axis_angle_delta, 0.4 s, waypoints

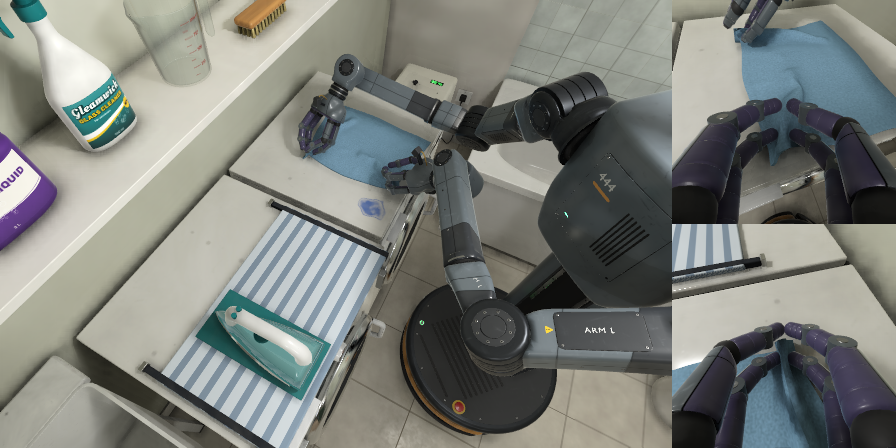R 504 -653 31, 61 38 -70, 53 -85 0, 0, tips 22 -8 176, 22 10 177, -22 13 177, -22 -12 176. L 290 -471 33, 35 -73 -59, -90 -43 0, 5, tips 22 12 176, 22 -12 176, -22 -17 176, -22 17 176. Camera 683 194 909, -17 -52 -84, -96 29 1

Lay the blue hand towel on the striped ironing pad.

right position: 0.2 0.6 2.4; rotation: 0.03 -0.66 0.75 0.1; thumb: 0.0 0.6 -0.1; index: 0.0 -0.8 0.0; middle: 0.0 -0.9 0.0; ring: 0.0 0.9 0.0
left position: 0.4 0.3 2.4; gripper: 0.0; thumb: 0.0 -0.8 0.0; index: 0.0 0.9 0.0; middle: 0.0 0.8 0.0; ring: 0.0 -0.8 0.0
